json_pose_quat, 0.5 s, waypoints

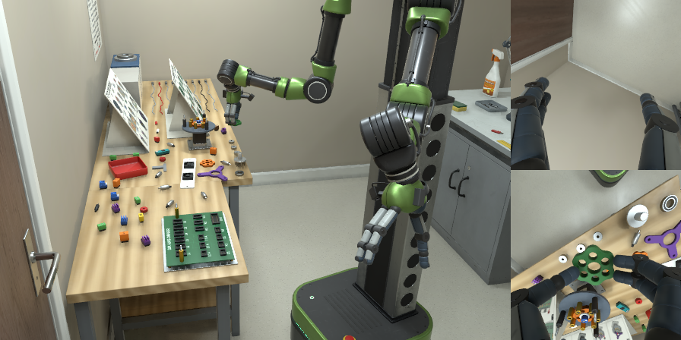R 335 -515 943, 1 0 -100, 65 76 1, 42, tips 0 -30 129, 12 30 131, -12 30 131. L 532 686 1109, 33 34 -88, -94 6 -33, 126, tips 0 75 145, 12 -74 147, -12 -74 147. Base. Camera 1101 1258 1654, -40 -81 -43, -90 44 1
{"right": {"position": [0.335, -0.515, 0.943], "rotation": [0.005, 0.344, 0.939, 0.001], "gripper": 0.042, "thumb": [0.000, -0.030, 0.129], "index": [0.012, 0.030, 0.131], "middle": [-0.012, 0.030, 0.131]}, "left": {"position": [0.532, 0.686, 1.109], "rotation": [0.247, -0.685, 0.686, 0.004], "gripper": 0.126, "thumb": [0.000, 0.075, 0.145], "index": [0.012, -0.074, 0.147], "middle": [-0.012, -0.074, 0.147]}, "base": [0.000, 0.000, 0.000]}

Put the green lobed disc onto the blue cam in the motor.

{"right": {"position": [0.363, -0.553, 0.971], "rotation": [-0.001, 0.353, 0.936, -0.007], "gripper": 0.028, "thumb": [0.000, -0.024, 0.127], "index": [0.012, 0.025, 0.129], "middle": [-0.012, 0.025, 0.129]}, "left": {"position": [0.532, 0.686, 1.108], "rotation": [0.248, -0.684, 0.686, 0.004]}}
